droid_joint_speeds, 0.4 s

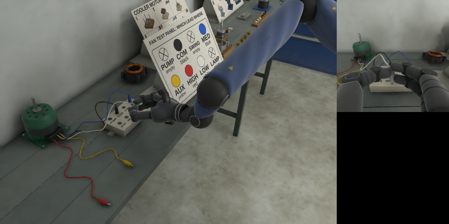R joints 118 34 -125 107 -59 -58 -94, 1002 -257 97, 93 -27 -26, -29 -95 -5, 0, tips 0 -13 159, 15 3 160, -15 13 161. Torso joints 454. Base. Camera 654 476 725, 23 -74 -63, -96 -29 -1

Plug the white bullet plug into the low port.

[0.07, -0.01, -0.55, -0.03, 1.17, -0.45, -0.71, 1.00, 0.000, 0.003, -0.002, 0.000, -0.004, -0.003, 0.000, -0.003, -0.002, 0.001, 0.000, 0.000, 0.000]
